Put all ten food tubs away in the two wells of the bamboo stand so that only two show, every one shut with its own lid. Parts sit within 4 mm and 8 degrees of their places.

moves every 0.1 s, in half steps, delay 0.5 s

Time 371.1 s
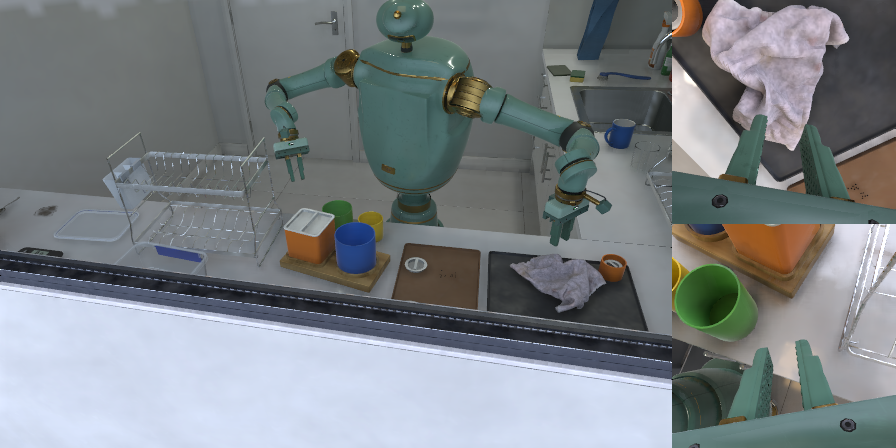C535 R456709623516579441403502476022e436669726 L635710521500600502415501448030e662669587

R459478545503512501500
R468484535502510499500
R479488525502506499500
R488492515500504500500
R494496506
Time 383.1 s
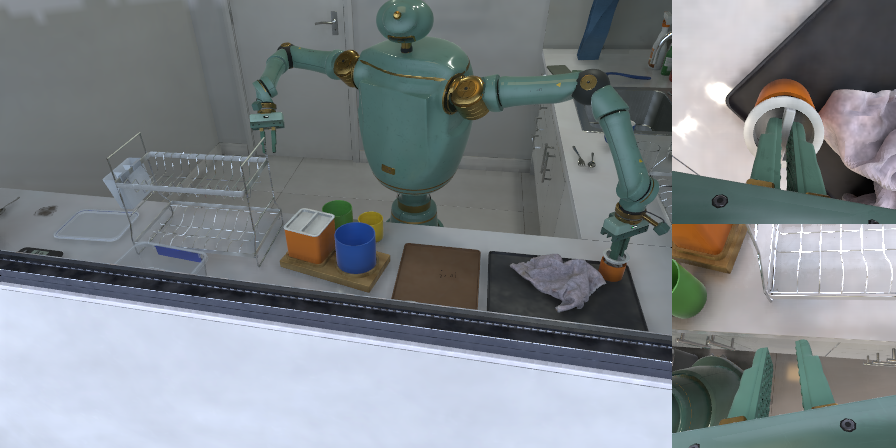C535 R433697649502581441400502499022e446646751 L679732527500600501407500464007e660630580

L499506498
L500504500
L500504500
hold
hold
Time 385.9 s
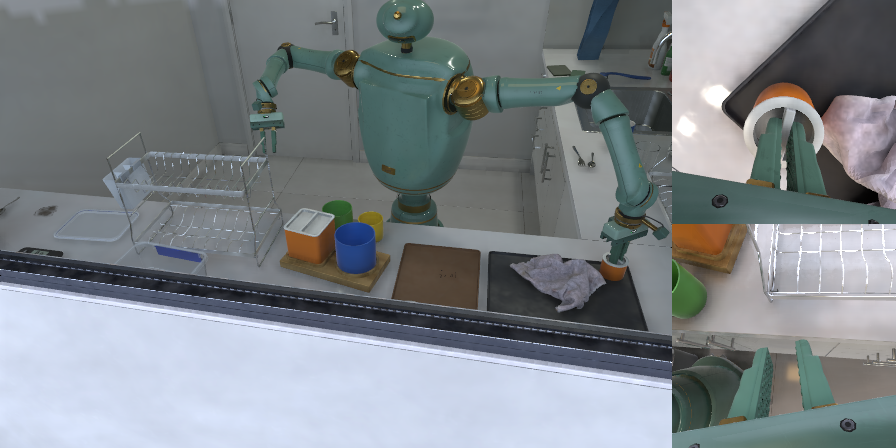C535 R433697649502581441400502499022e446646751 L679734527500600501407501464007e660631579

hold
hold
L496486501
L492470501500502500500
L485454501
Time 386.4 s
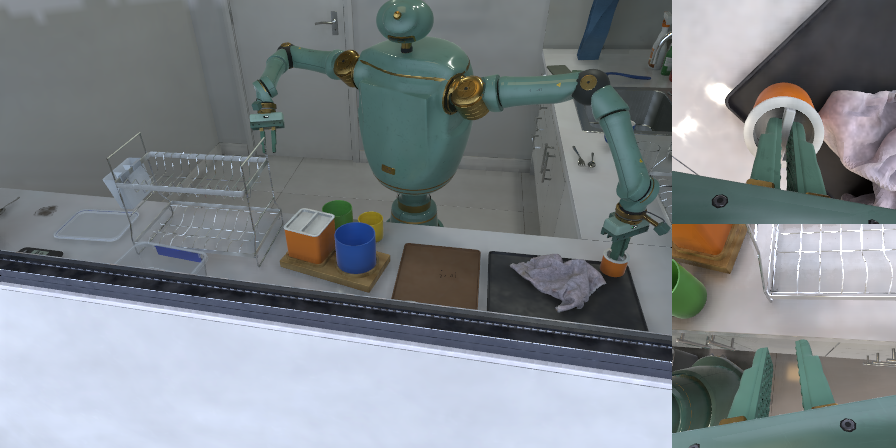C535 R433697649502581441400502499022e446646751 L679731527500600501407501464007e660629580

L479444501500504500500
L472444500500506500500e502468523
L463450497501506502500
L443466495501510502500
L424482496500512500500
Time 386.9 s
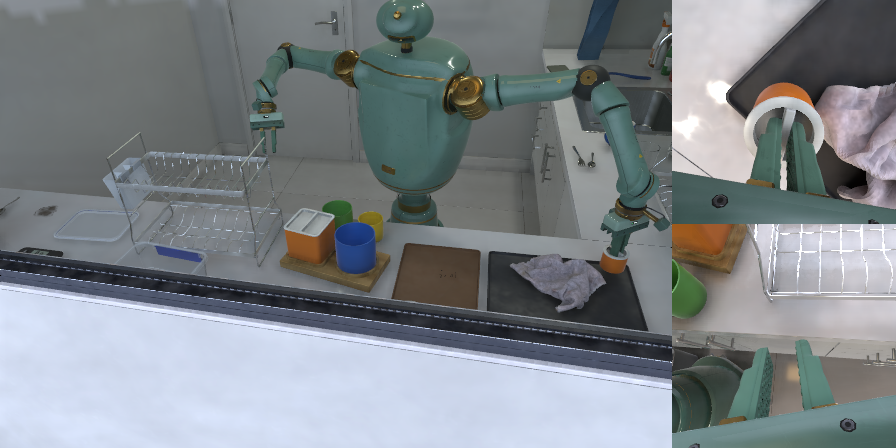C535 R433697649502581441400502499022e446646751 L677725527500600501407501464007e660625583

L415486495500514500500
L416484497501514502500
L418484496501514502500
L417486494500514500500
L413486494500514500500
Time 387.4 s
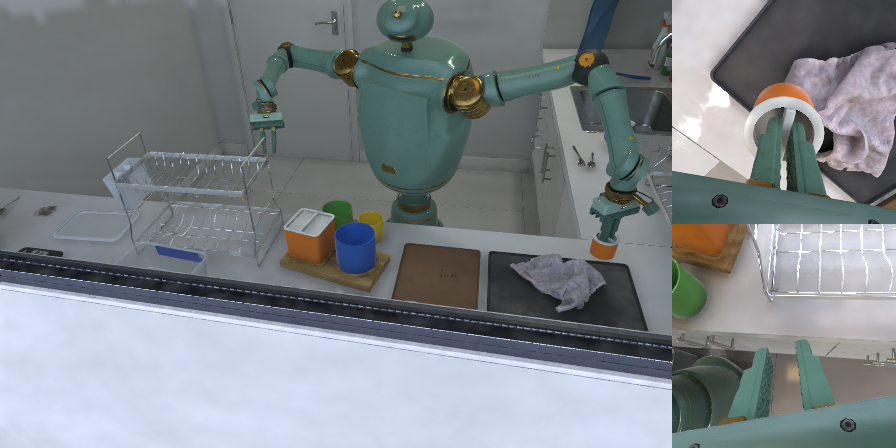C535 R433697649502581441400502499022e446645751 L665715526500600501404501471007e660618586

L411486494501514502500
L411486501501514502500
L414488510500514500500e489502483
L417494517500512500500e492506484
L417498524501510502500
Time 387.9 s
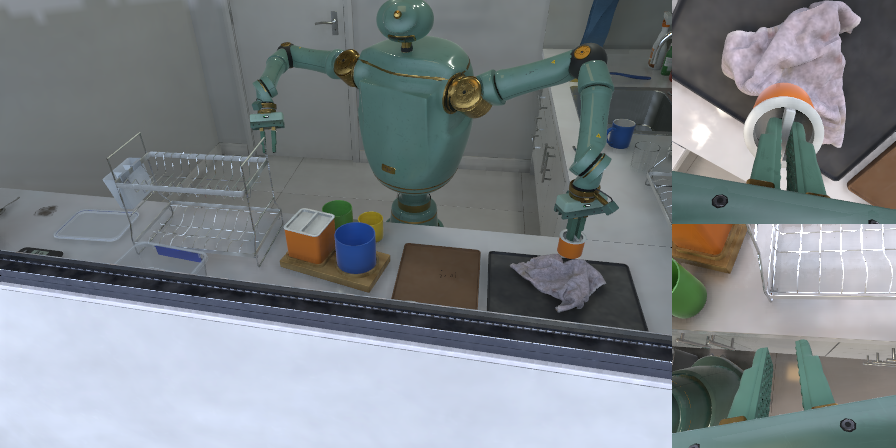C535 R433697649502581441400502499022e446645751 L640710524501600501401501485007e655613582

L418498526501510502500
L417498528501512502500
L419498528501512502500
L419500528501510502500
L419500528500510500500
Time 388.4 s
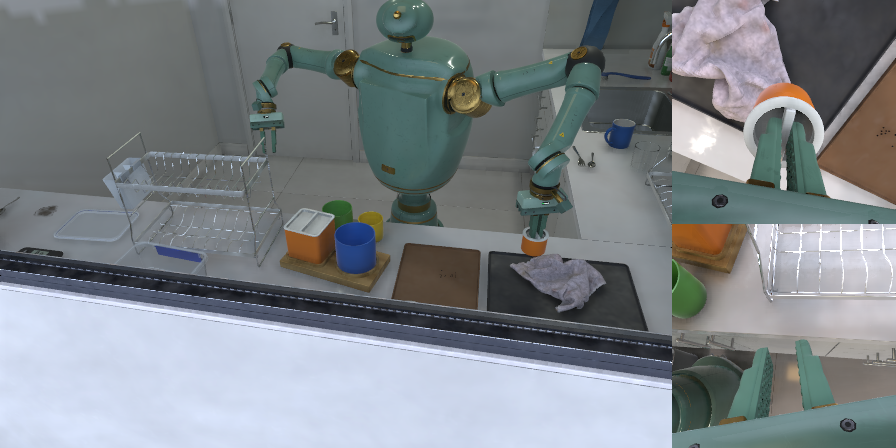C535 R433697649502581441400502499022e446645751 L616708527501600501400501497007e652613576

L419500528500512500500e485548459
L419498529501512502500e486564456
L419498529501512502500e484582455
L430500525500510500500e485610459
L444502522500506500500e485660471
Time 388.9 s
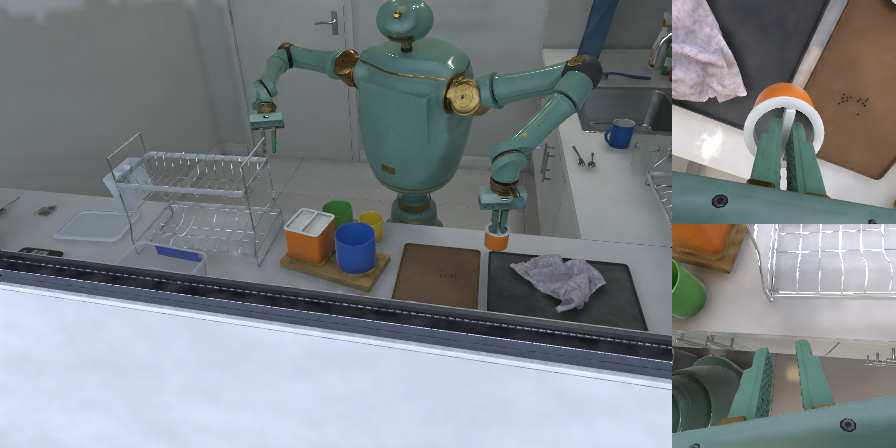C535 R433697649502581441400502499022e446645751 L595708533501600501400501507007e648616569

L450498516501506502500e470678481
L440500517500508500500e441642479
L426500525497512499500e419592470
L421500541498514501500e418558468
L431504557500514500500e427540474
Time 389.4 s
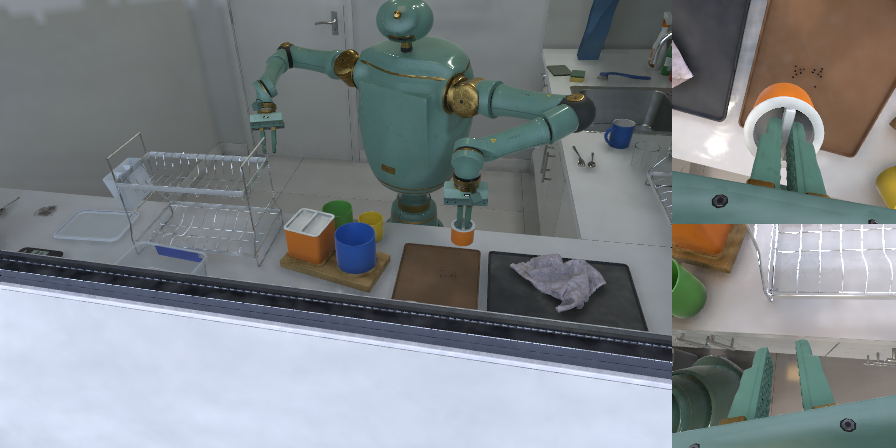C535 R433697649502581441400502499022e446645751 L575708540502600502401501517007e644637557

L440504562500514500500e429530481
L442504564501512502500e428526484
L442504564501512502500e427512482
L442504562501514502500e425498481
L440502562501514502500e419494483
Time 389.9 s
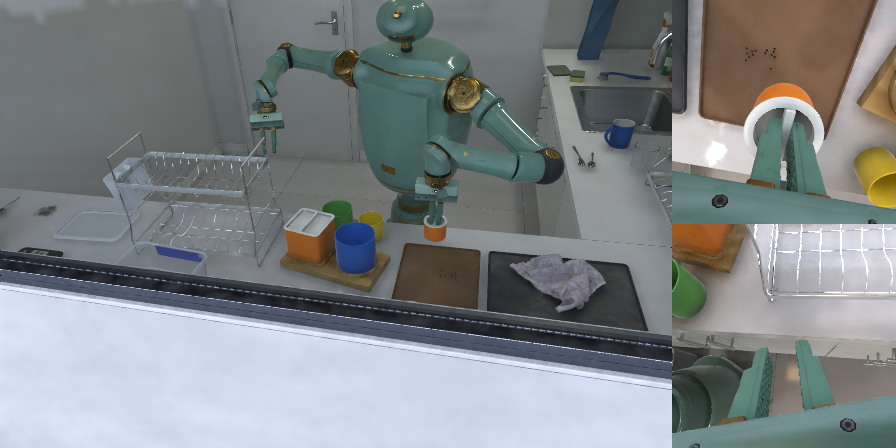C535 R433697649502581441400502499022e446646751 L555708550502600501404501527007e624671549

L440502564503514501500e415496488
L442502562502514499500e413494494
L441504560500512500500
L441512555501512502500
L446522550503512501500e431512515
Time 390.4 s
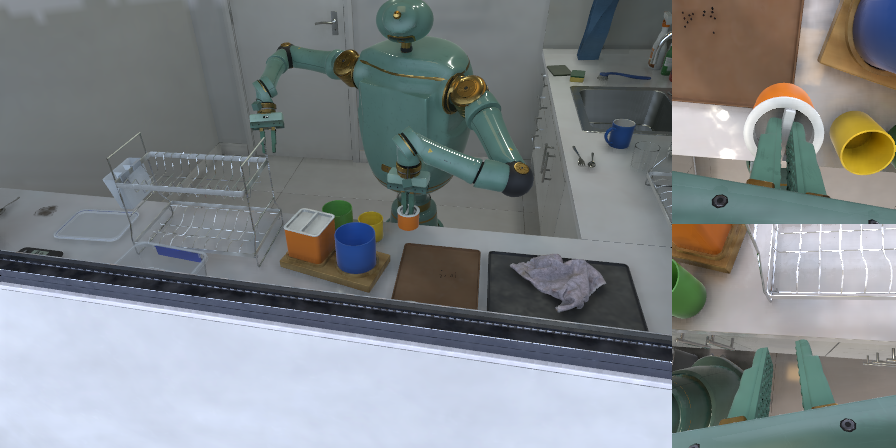C535 R433697649502581441400502499022e446646751 L538710567501600500408501539007e603674544

L456524542501512502500e446512515
L466520534501510502500
L475514526
L483510519501504502500
L493506509
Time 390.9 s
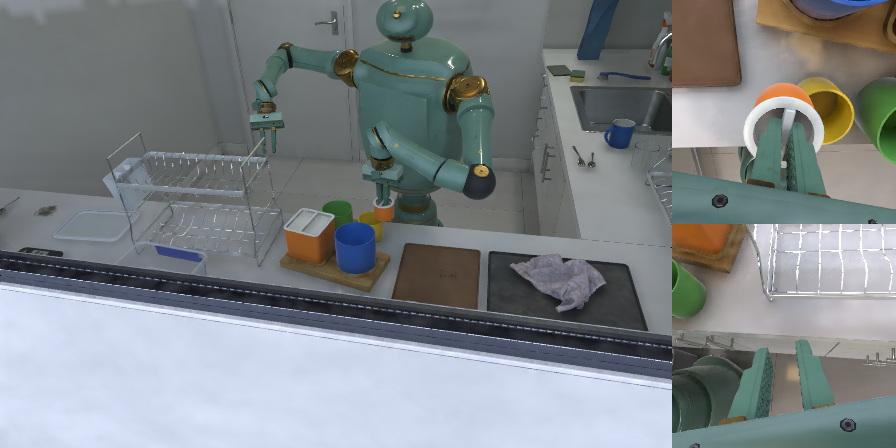C535 R433697649502581441400502499022e446645751 L523712581502600500413501549007e583674544

hold
hold
L500498500
hold
hold
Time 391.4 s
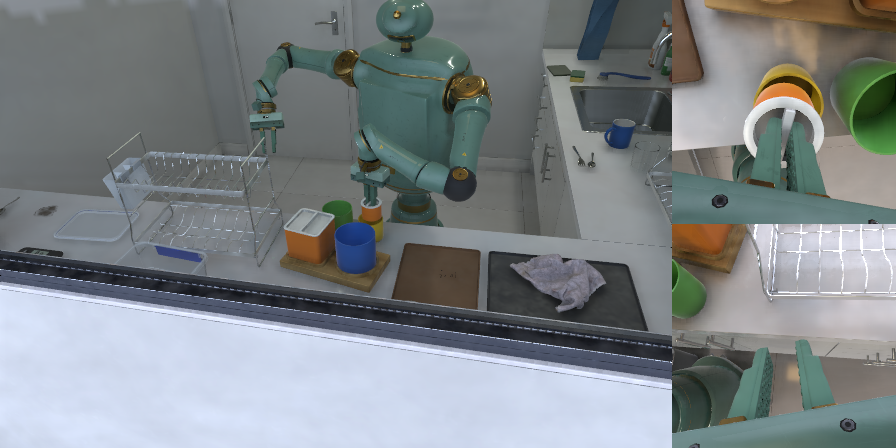C535 R433697649502581441400502499022e446645751 L515717588501600500417501555007e572677548

hold
hold
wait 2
L501502502
L499506503
L499510503
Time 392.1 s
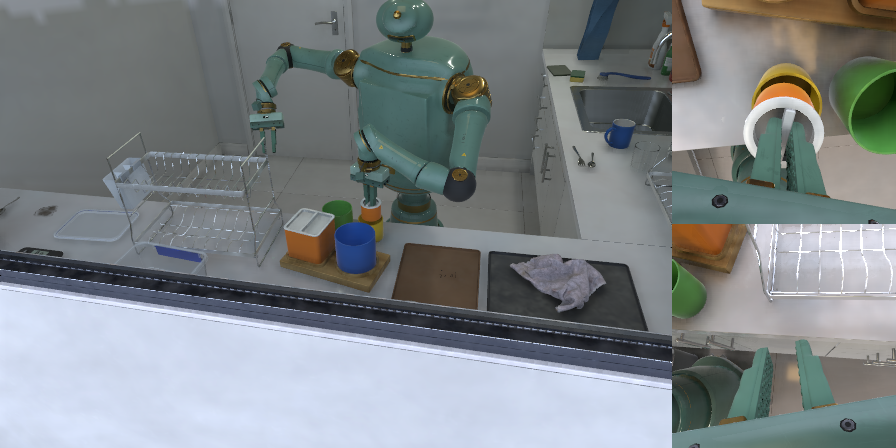C535 R433697649502581441400502499022e446645751 L515717588501600500417500555007e572677548

L499512503
L497514503
L496514501
L498510501
L499508503
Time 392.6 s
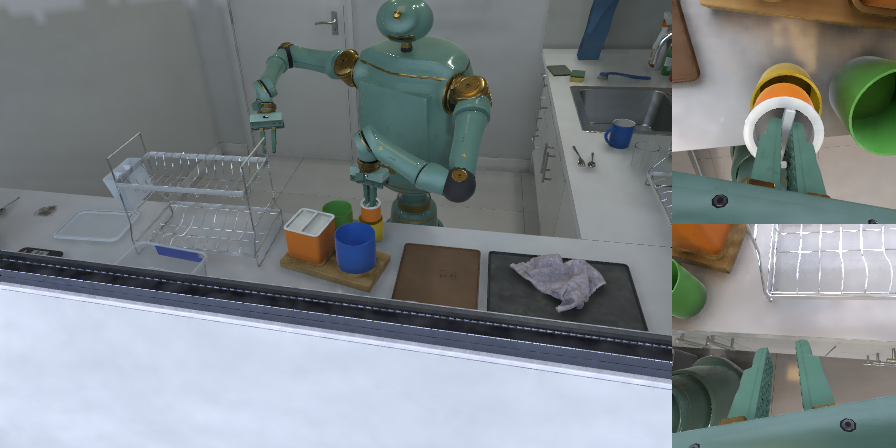C535 R433697649502581441400502499022e446645751 L515718589501600500417501555007e572679548

hold
L501502502
hold
hold
hold
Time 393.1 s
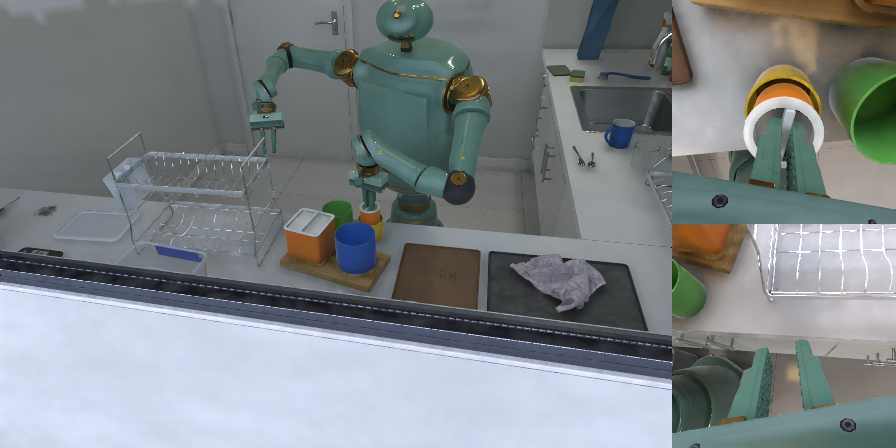C535 R433697649502581441400502499022e446645751 L514722589501600500417501555007e572681549

hold
L502508499
L502516499e505520509
L502522499e507526512
L502528499499498498500
L502526499
L503520501500500500500
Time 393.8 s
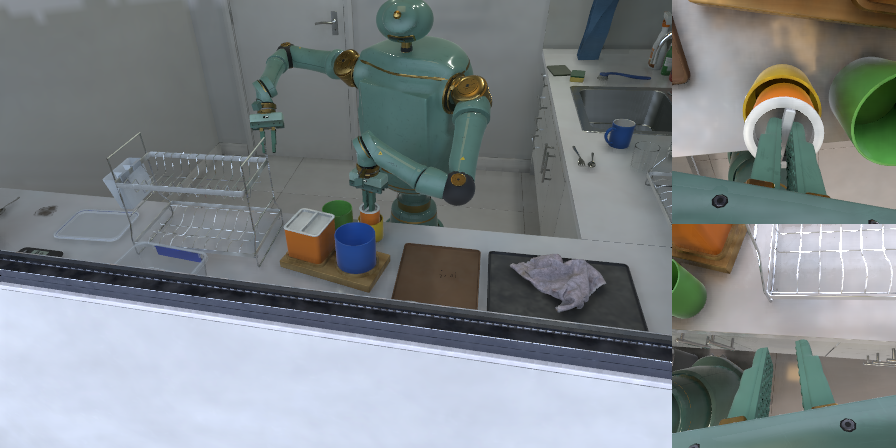C535 R433697649502581441400502499022e446645751 L514723589501600500417500555007e572682550

L501514502
L501508502
hold
hold
hold
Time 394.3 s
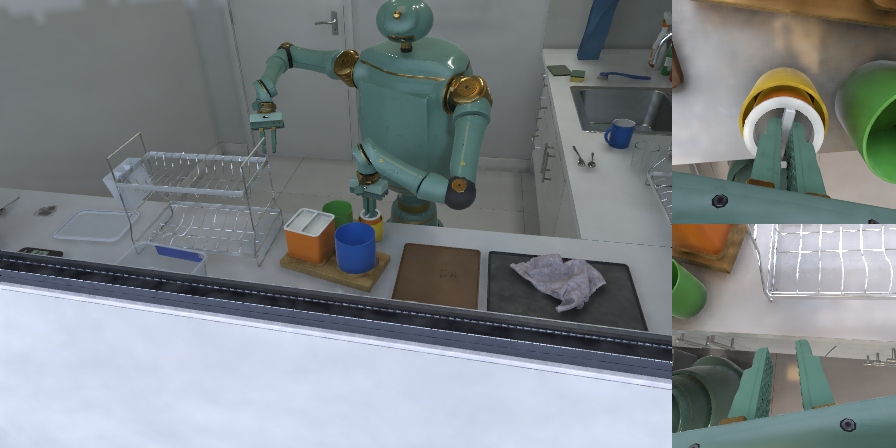C535 R433697649502581441400502499022e446645751 L514729589502600500416501555007e574688553

hold
hold
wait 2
L502504499
L502508499
L500512500501502502500
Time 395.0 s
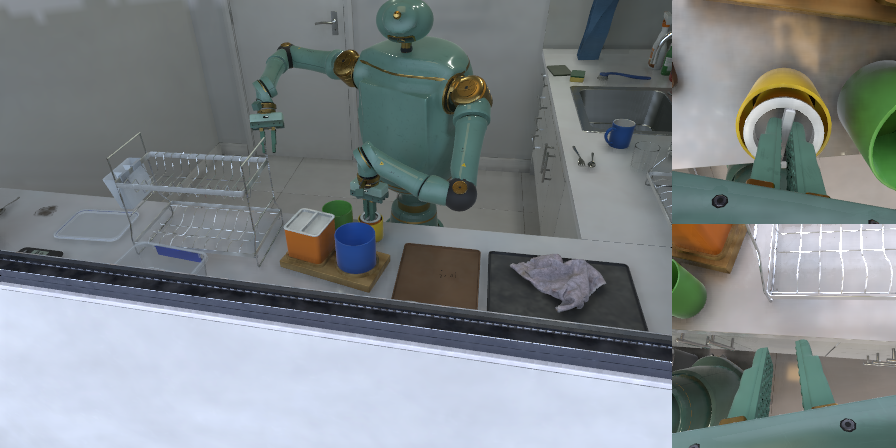C535 R433697649502581441400502499022e446645751 L514731589502600501416501555007e575689553

L500514500
L502514499
L500510500
L500506500
L500506500
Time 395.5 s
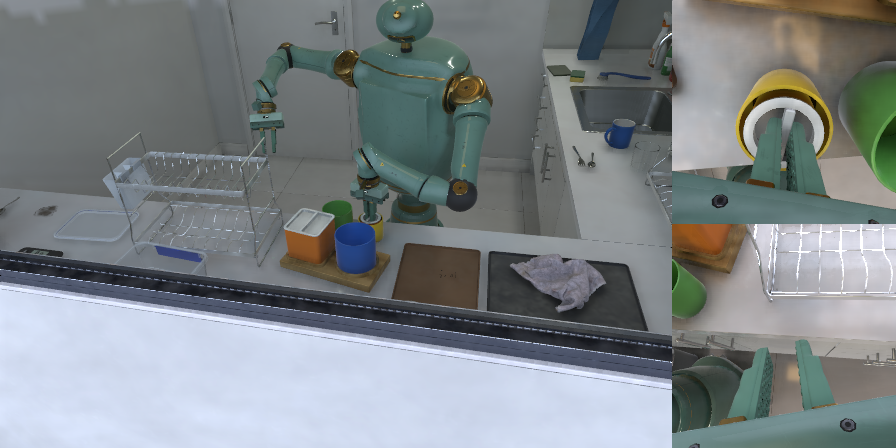C535 R433697649502581441400502499022e446645751 L514732589502600501416501555007e575689553

hold
L500502500
hold
hold
hold
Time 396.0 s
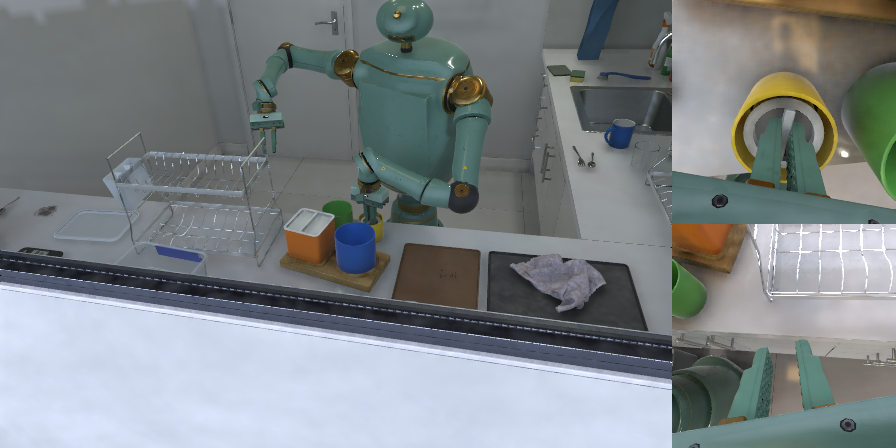C535 R433697649502581441400502499022e446645751 L514735589501600501417500556007e577692555

hold
hold
L500502500502500499514
L500502500502500499509
hold
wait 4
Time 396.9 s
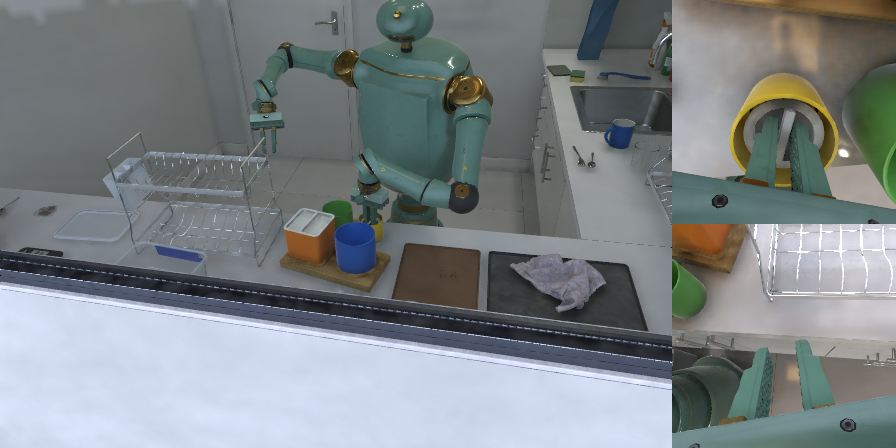C535 R433697649502581441400502499022e446645751 L514736589501600501417500555021e577692555

L501492502
L501482502e497494497
L500474500
L500470500
L502474499
L500478500
L500484500
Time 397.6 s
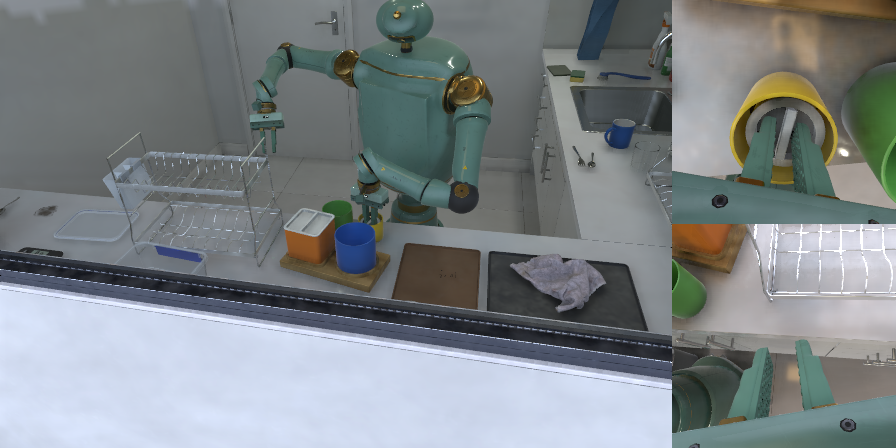C535 R433697649502581441400502499022e446645751 L514735589501600501417500555016e577692555

L501488502
hold
L500498500
hold
hold
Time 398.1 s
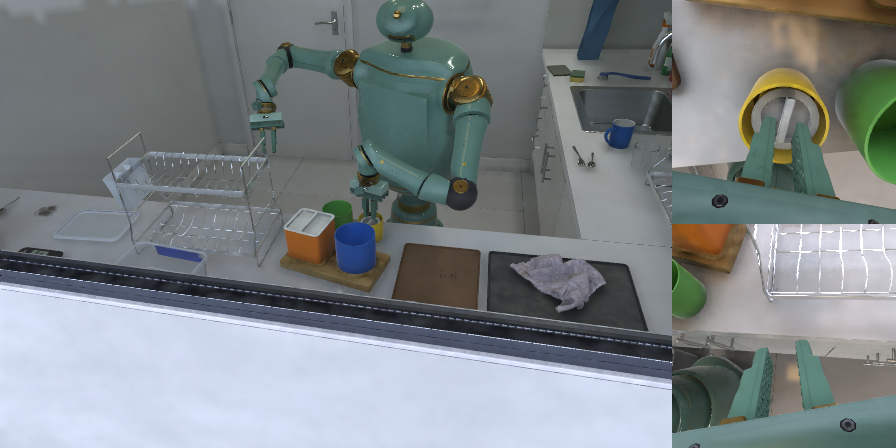C535 R433697649502581441400502499022e446645751 L514729589501600501417500555016e575688552

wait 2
L502496499500500500504
L510482492498504501500
L520464480498508501500
L534446466500512500497e532462471
L545438454500518500500e546458468
L555458442499526498500e570470475
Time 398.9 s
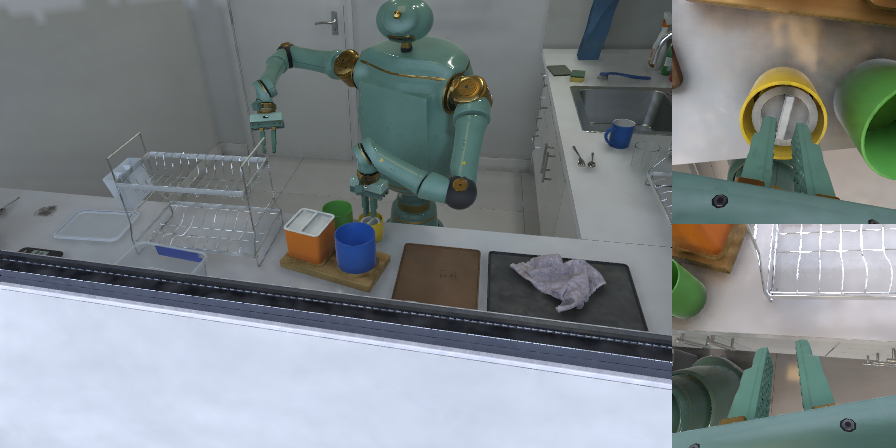C535 R433697649502581441400502499022e446645751 L514727589501600501417500555018e574686552

L562486431499534498500e590490489
L567500422500536500500e601500497
L569502420500536500500e601500504
L566502418499536498500e593496511
L562502420499536498500e585492516
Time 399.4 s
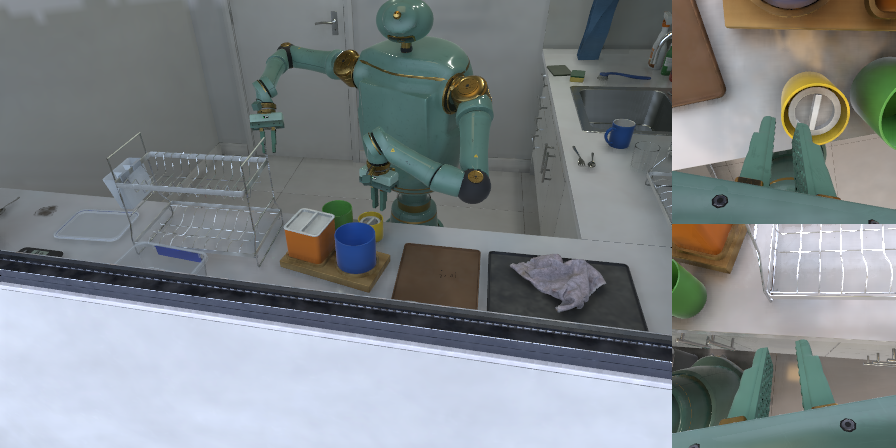C535 R433697649502581441400502499022e446645751 L524715579501600500426500567017e585677545

L556504420497534499500e572492516
L550508416497534499500e559496517
L537516410499534498500e540506515
L529524404500534500500e521514516
L525528406498534501500e509520514
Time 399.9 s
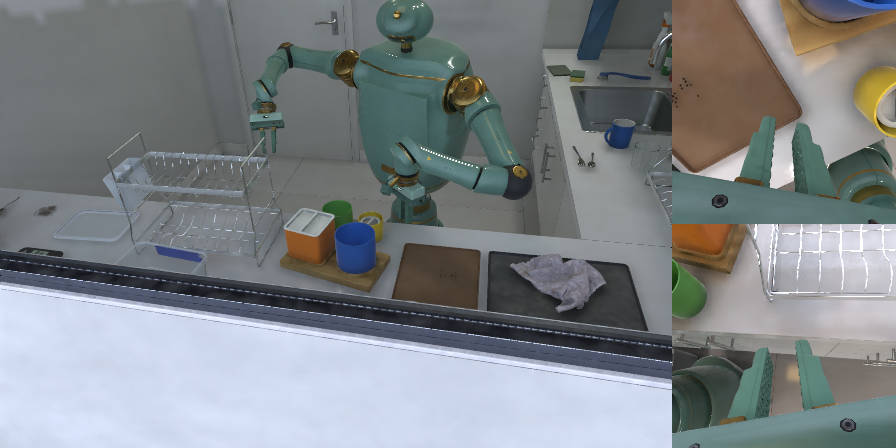C535 R433697649502581441400502499022e446645751 L540715559501600501450500587017e608677546

L527528405497534499500e498524511
L525524406497532499500
L523524404498534501500
L522524403498534501500
L521526405497532499500
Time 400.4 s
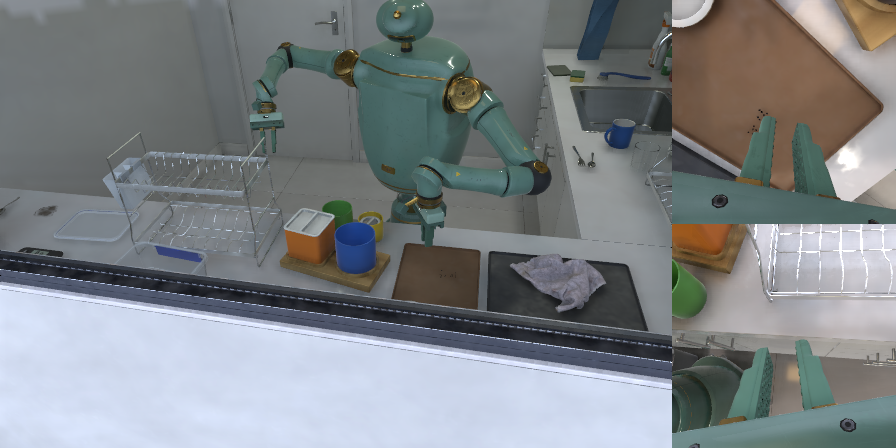C535 R433697649502581441400502499022e446645751 L552720533501600500485500599017e622679551

L515534414497528499500
L511540424497522499500e445526501
L505538437496516501500
L499534451496510501500
L500526466497506499500
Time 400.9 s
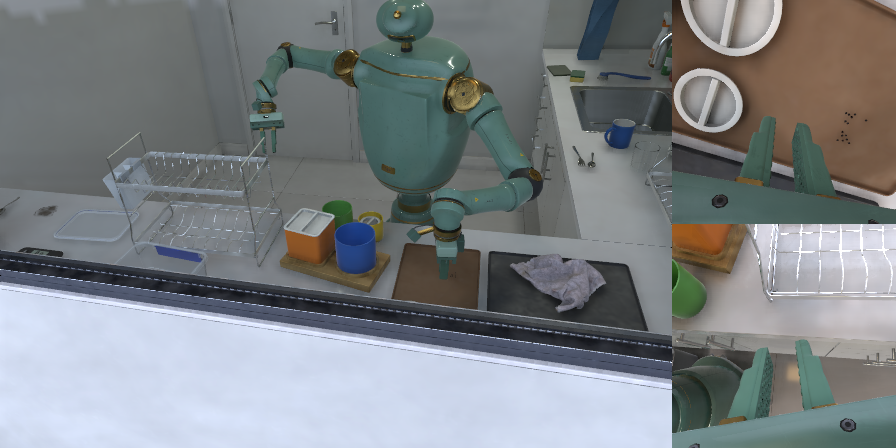C535 R433697649502581441400502499022e446645751 L559727507501600500516499599017e615684552

L501516478497504499500
L500508489
hold
hold
hold
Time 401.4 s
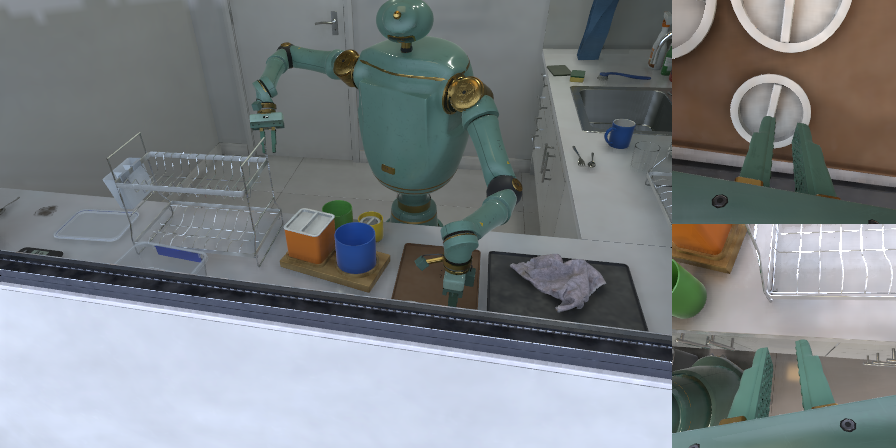C535 R433697649502581441400502499022e446645751 L561736492500600500530500595017e604688551

hold
hold
hold
hold
hold
hold
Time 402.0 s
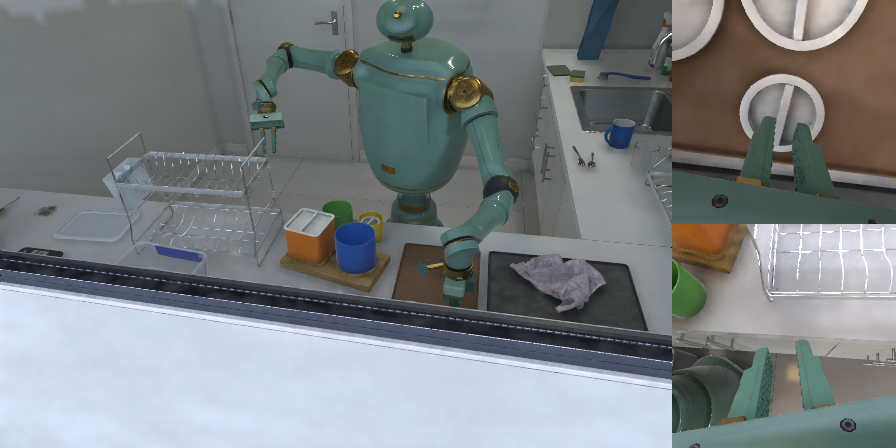C535 R433697649502581441400502499022e446645751 L561738490501600499531501595017e601687550

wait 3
L499506498
L499516498
L499526498
L499530496497500499500
L499524498
L500516500
L500512500
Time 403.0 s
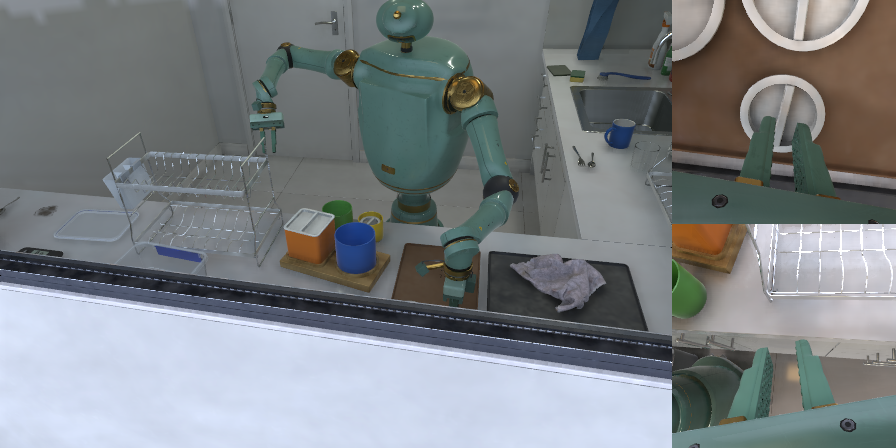C535 R433697649502581441400502499022e446645751 L561738490501600499531500595017e601687550

L498508501
L500504500
L502502499
hold
hold
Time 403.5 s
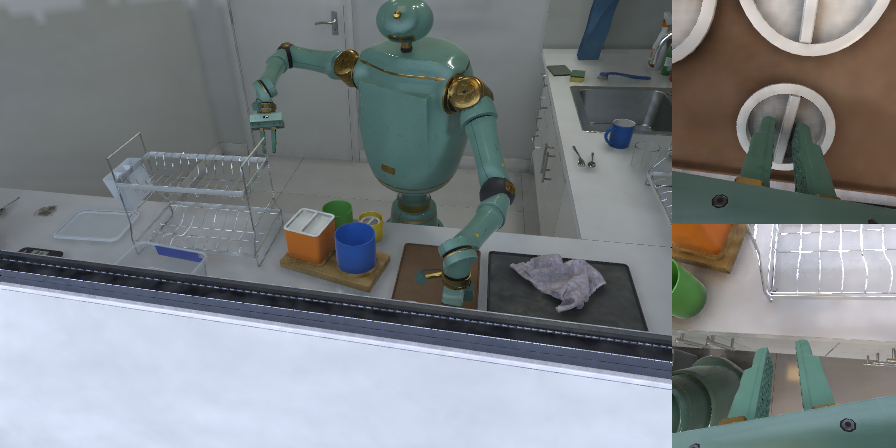C535 R433697649502581441400502499022e446645751 L560745489501600498531501595017e599689551

hold
L500498500500500500483
hold
hold
hold
hold
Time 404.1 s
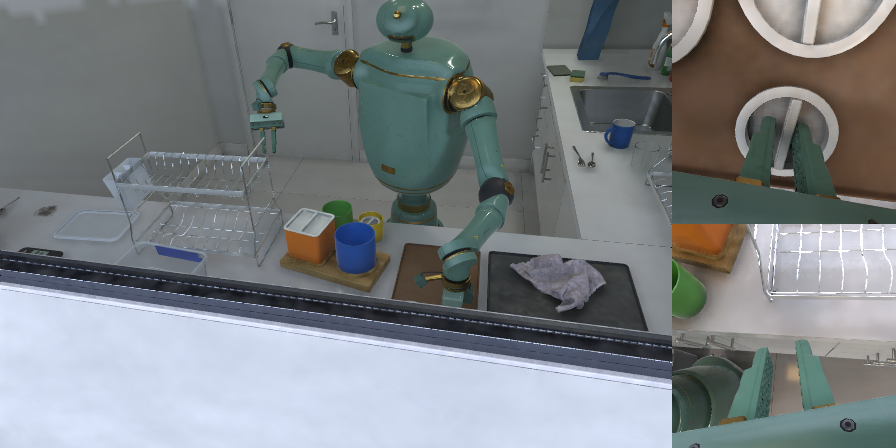C535 R433697649502581441400502499022e446645751 L560746489501600498531501595017e599689551

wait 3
L501490502
L503480501
L502470499
L499460504
L500450530500490500500
L502444557503478501500
L501440572503474501500
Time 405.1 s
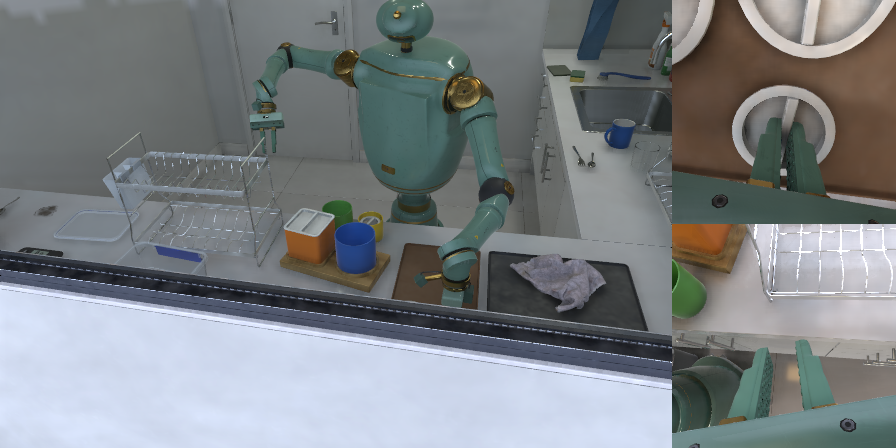C535 R433697649502581441400502499022e446645751 L560745489501600498531501595007e599689551

L498442577503472501500
L492452584504470501500
L485464588504470501500
L480474590504468501500
L474482592504468501500
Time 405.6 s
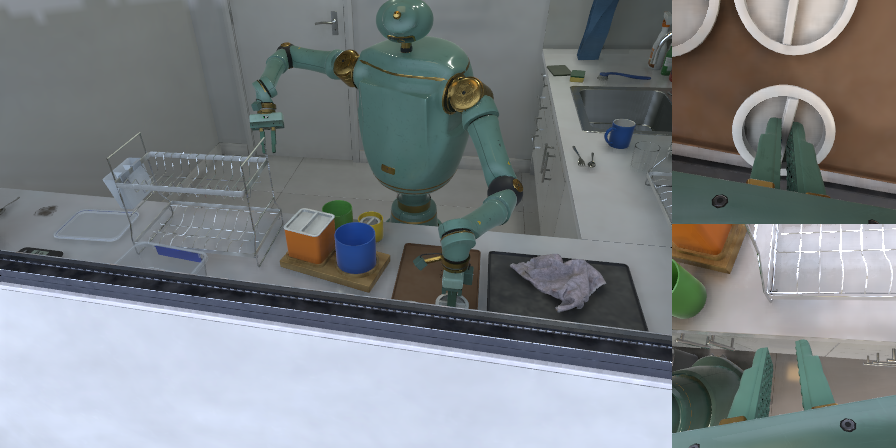C535 R433697649502581441400502499022e446645751 L560734495501600498523502597007e606688552

L472484593504468499500e509482495
L473484595502466499500e502486495
L472482598503466501500e497486491
L471484596503466501500e487488488
L467486591503468501500e472494487
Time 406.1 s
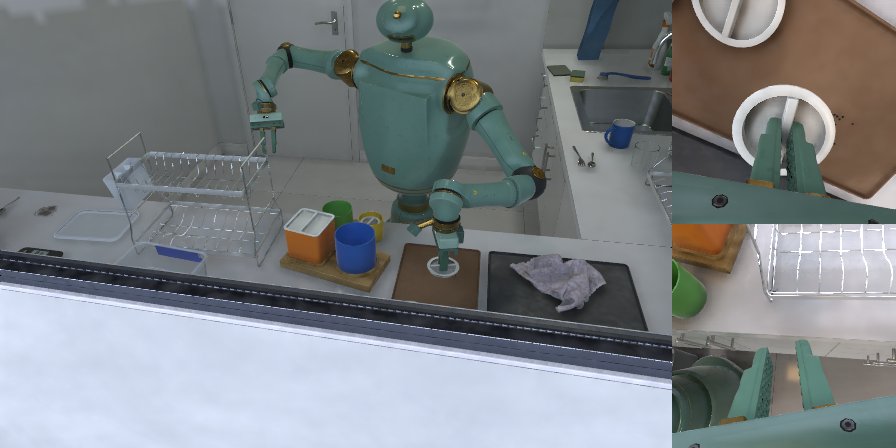C535 R433697649502581441400502499022e446645751 L557722517501600498495502600007e620682552

L460490589503468501500e457500486
L451500582502468499500e441510485
L443508576502468499500e428516488
L439510573503470501500e421516493
L439508571501470502500e418514496
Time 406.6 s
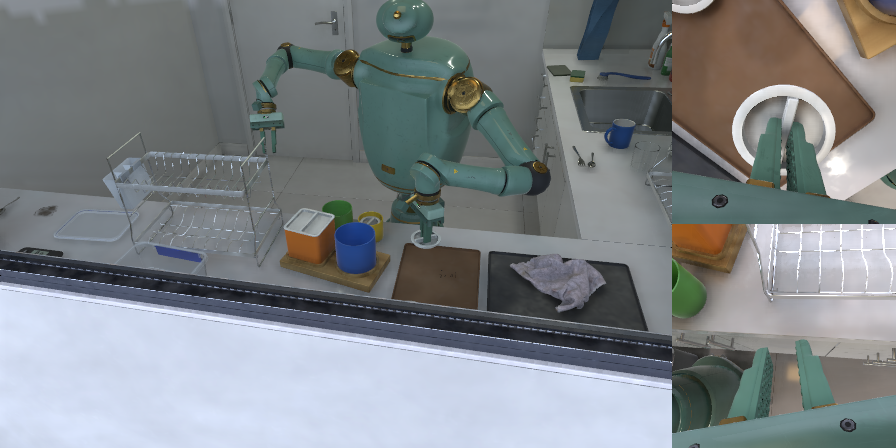C535 R433697649502581441400502499022e446645751 L549717543501600499465502594007e620677550

L437506572501470502500e413510500
L439506571501470502500e412508504
L444514569501474502500e417512513
L449524563500478500500e427520520
L456526550502484499500
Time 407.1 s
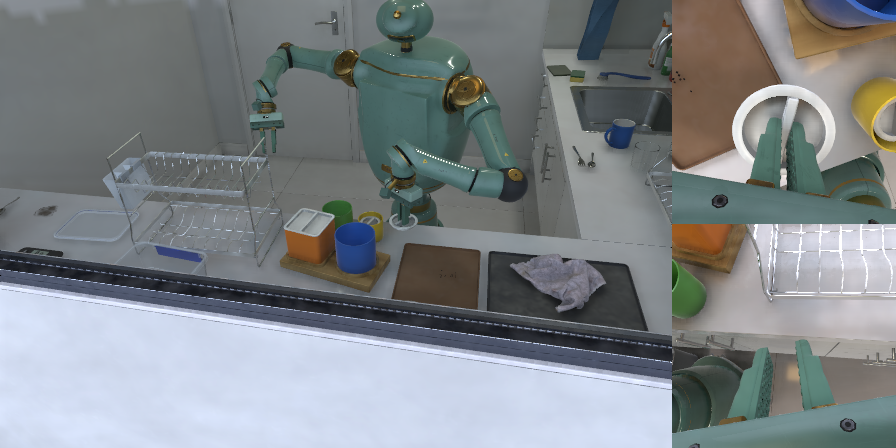C535 R433697649502581441400502499022e446645750 L535718564502600500439501579007e603680546

L467526538503490501500
L480522526501494502500
L489514517500496500500
L495506508
hold
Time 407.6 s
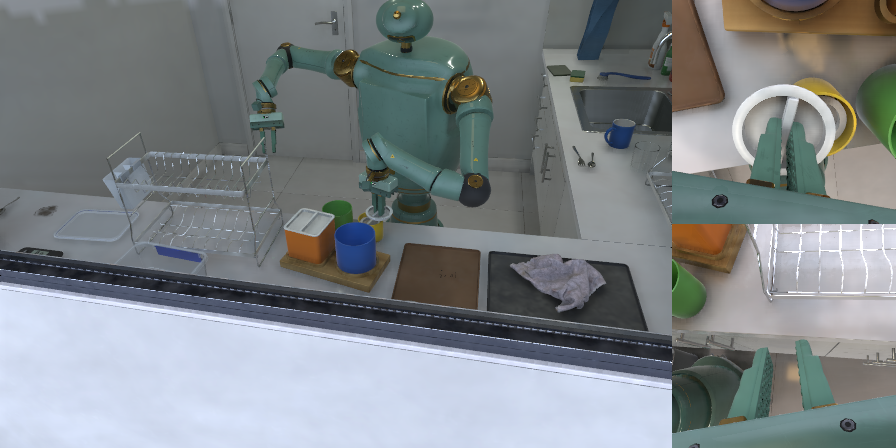C535 R433697649502581441400502499022e446645751 L519722583502600500420502561007e580683548

L502500499501500502500
hold
hold
hold
hold
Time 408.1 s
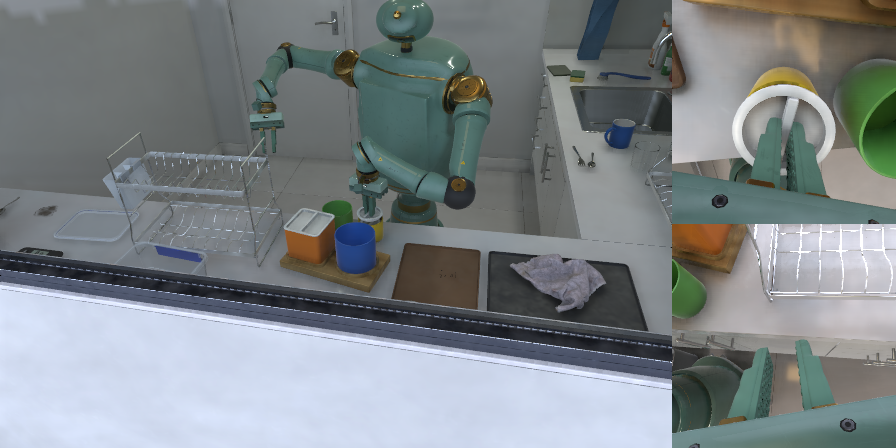C535 R433697649502581441400502499022e446645751 L514727589502600501417501556007e573687552

hold
L500498500
L500500500
L502504499
L504510501499498498500
L504512501
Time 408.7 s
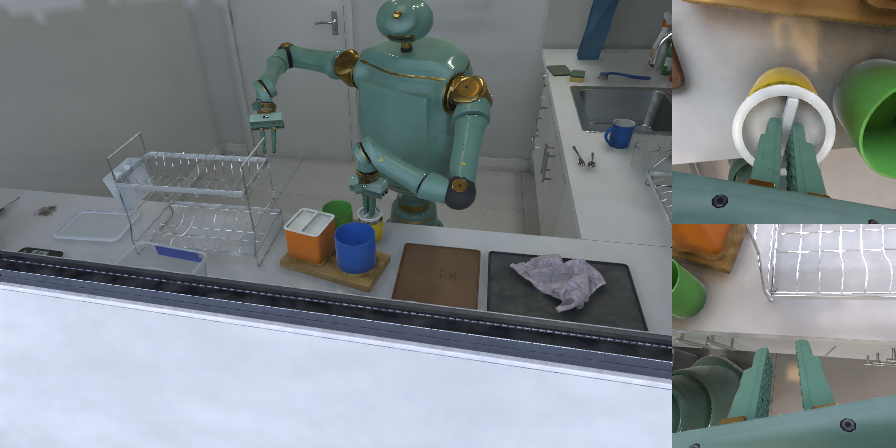C535 R433697649502581441400502499022e446645751 L514727589501600501417501556007e574687552

L503512501
L500512500
L499510498
L500508500e505514509
L500508500
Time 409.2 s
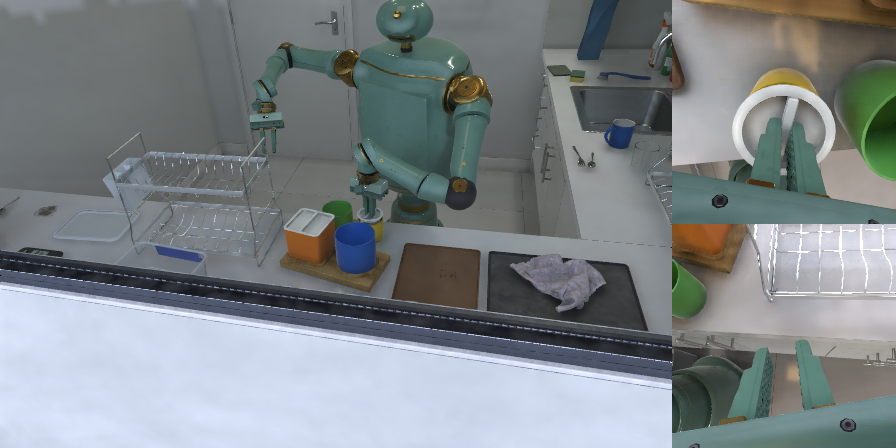C535 R433697649502581441400502499022e446645751 L514728589502600501417501555007e574687552

L502506499
L503504501
hold
L500506500
hold
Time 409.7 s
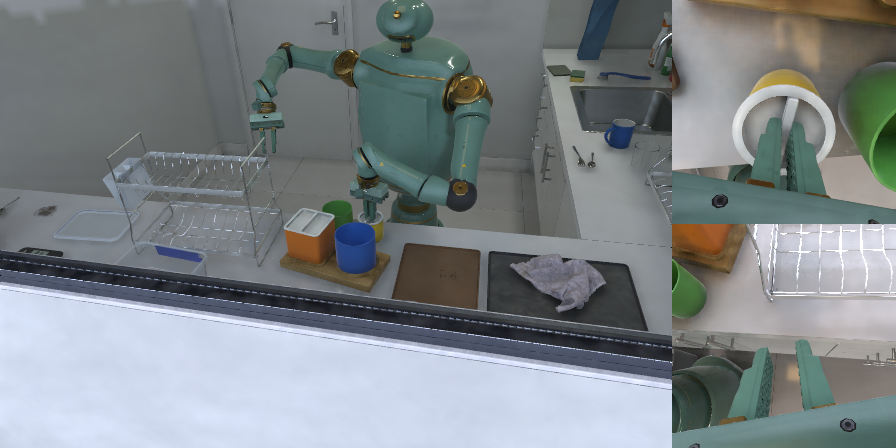C535 R433697649502581441400502499022e446645751 L514731589502600501416502555007e575690554

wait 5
L502508499
L502512499
L502514499
L502514499
hold
L500516500
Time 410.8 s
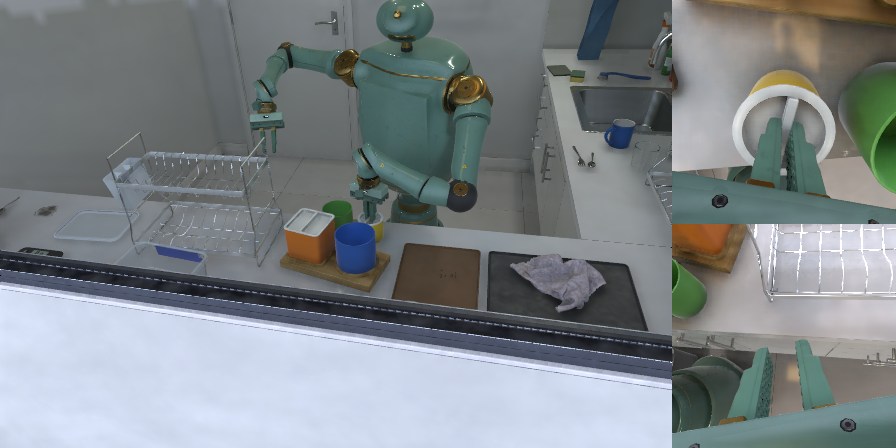C535 R433697649502581441400502499022e446645751 L514732589502600501417501555007e575691555

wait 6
L499512498
L499506498
L499500498
L502492499
L503484501
L501478502
